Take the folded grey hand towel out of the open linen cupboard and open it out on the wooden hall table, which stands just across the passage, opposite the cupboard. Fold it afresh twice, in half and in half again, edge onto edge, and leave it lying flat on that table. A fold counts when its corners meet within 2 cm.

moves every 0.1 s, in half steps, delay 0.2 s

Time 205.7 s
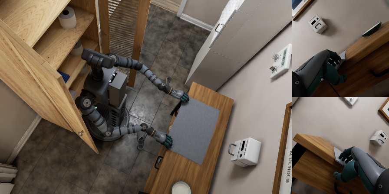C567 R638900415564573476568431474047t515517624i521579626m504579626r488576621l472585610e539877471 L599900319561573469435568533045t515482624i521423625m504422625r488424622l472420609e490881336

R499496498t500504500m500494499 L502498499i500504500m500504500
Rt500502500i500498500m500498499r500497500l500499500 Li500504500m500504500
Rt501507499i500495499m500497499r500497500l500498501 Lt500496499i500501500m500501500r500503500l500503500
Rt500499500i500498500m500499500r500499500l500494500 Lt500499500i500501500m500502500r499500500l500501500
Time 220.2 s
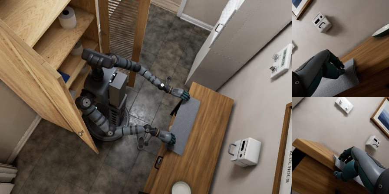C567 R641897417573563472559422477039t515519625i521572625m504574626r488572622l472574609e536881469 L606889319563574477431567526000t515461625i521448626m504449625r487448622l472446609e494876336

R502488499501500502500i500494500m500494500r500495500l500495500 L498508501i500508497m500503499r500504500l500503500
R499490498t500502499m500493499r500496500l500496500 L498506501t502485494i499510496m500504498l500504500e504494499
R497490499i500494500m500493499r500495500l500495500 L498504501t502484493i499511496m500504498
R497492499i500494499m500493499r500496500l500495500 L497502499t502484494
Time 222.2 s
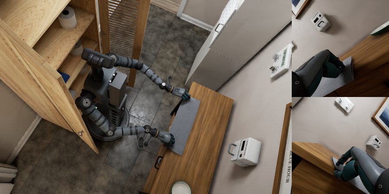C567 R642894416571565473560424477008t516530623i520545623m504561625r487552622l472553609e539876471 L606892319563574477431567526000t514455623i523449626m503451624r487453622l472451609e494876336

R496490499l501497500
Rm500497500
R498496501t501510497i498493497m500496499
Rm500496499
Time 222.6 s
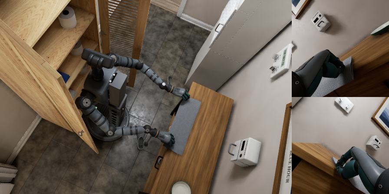C567 R642893416571564473560424477000t516536622i522545624m504555624r488548622l473549609e540875472 L606892319563574477431567526000t514455623i523449626m503451624r487453622l472451609e494876336

hold
Rt501510497m500496499
hold
hold
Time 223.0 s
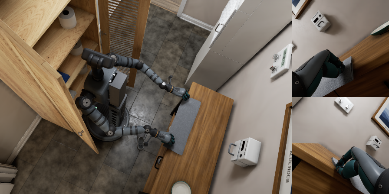C567 R642892416571564473560424477000t515537622i521545624m504554624r488547622l473549609e540875472 L606892319563574477431567526000t514455623i523449626m503451624r487453622l472451609e494876336

Rt501510497m500496499
hold
hold
Rt502511496
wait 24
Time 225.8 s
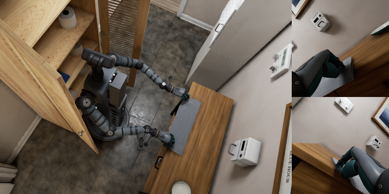C567 R642892416571564473560424477000t515537622i521545624m504553625r488547622l473549609e540875472 L606892319563574477431567526000t514455623i523449626m503451624r487453622l472451609e494876336

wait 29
R497500511499498498500
R499502523499498496500e496504506
R502506527498498494500e496504506
R501508523
R498508513499500496500t501508498i500497499m500499499r500503500l499503500
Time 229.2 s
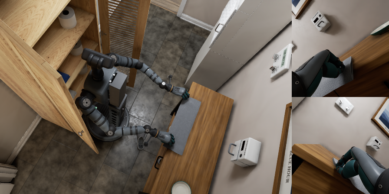C567 R643893420573562473559422479000t515537623i521546624m504553625r488547622l473549609e539876474 L606892319563574477431567526000t514455623i523449626m503451624r487453622l472451609e494876336

R496506506498500494500t500503500i500506501m500502500r500507500l498508501
R492508502499500496500t499496502i501514502m500508501r500514500l499511500e496508495
R492506502499500496500t499499501i500508500m500504500r500508500l500509500e498502501
R492502502501500496500t499493501i500514501m501509500r500511500l501509500e497504499
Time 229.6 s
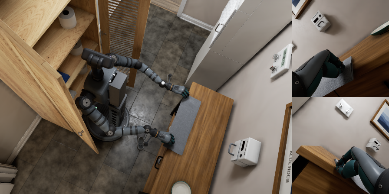C567 R643895422575560472556420480000t515537623i521548625m504555625r488551622l472554610e537878474 L606892319563574477431567526000t514455623i523449626m503451624r487453622l472451609e494876336

R492504501499500496500t500499501i500505500m500502500r500502500l501503500e497506497
R490502501498500494500t500494500i500509500m500506500r500506500l501507500e497504499
R490504501498500494500t500499500i500502499m500501500r500501500l500503499e498502501
R489504499499500496500t500493500i500508500m500506500r500507500l500508500e498502501
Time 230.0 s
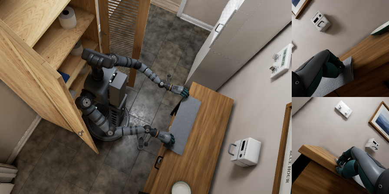C567 R642896423577557472554418480015t515532625i521561626m504562625r488562622l472563610e536879475 L606892319563574477431567526000t514455623i523449626m503451624r487453622l472451609e494876336

R487504498499500496500t500498500i500502500m500501500r500502500l500502500e498502501
R485502494498500494500t500493500i500507500m500506500r500507500l500506500e498500501
R484502490t500498500i500501500m500501500r500501500l500501500e499500498
R487502487499500498500t500493500i500507500m500506500r500507500l500507500e503500495
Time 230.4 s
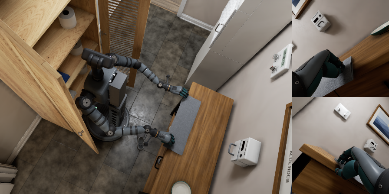C567 R639897423579554471551416482025t515527625i521567625m504567625r488567622l472569609e535880476 L606892319563574477431567526000t514455623i523449626m503451624r487453622l472451609e494876336

R489504485t500499500i500501500m500501500r500501500l500502500e506498492
R494502481t500493500i500507500m500507500r500507500l500507500e508496487
R496500482t500491500i500509500m500509500r500509500l500509500e508496485
R498498488m500509500l500508500e505498488
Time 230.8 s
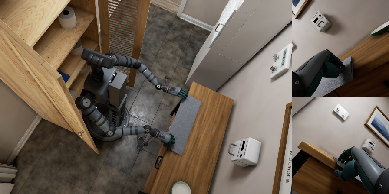C567 R637898419579553470550415482034t515522625i521571625m504571625r487572622l472574609e536879475 L606892319563574477431567526000t514455623i523449626m503451624r487453622l472451609e494876336

Rl500505500e504498492
hold
hold
hold
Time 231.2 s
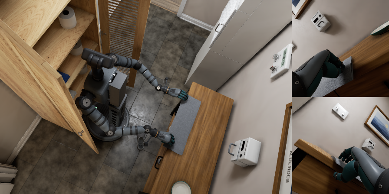C567 R638898418579553471550415482051t514514625i521580625m504580625r487580622l472583610e536879474 L606892319563574477431567526000t514455623i523449626m503451624r487453622l472451609e494876336

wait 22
R499502496t501501500i500498500m500498500r500498500
R501504491t501504500i500497500m500497500r500497500l500499500
R501504491i500499500m500499500r500496500l500495500
R503504495t500509499i500497500m500499500r500495500l500493500
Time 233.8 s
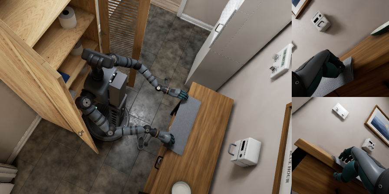C567 R638899417579553471550415482049t515515625i521579625m504579625r487579622l472583610e537879472 L606892319563574477431567526000t514455623i523449626m503451624r487453622l472451609e494876336

R503502495t500504500i500495500m500495500l500498500
R501498496i500497500m500498500r500496500l500496500
R499496498500502500500t500506499i500495499m500496499r500496500l500495500
R499496498t500503500i500496500m500496500r500495500l501497500
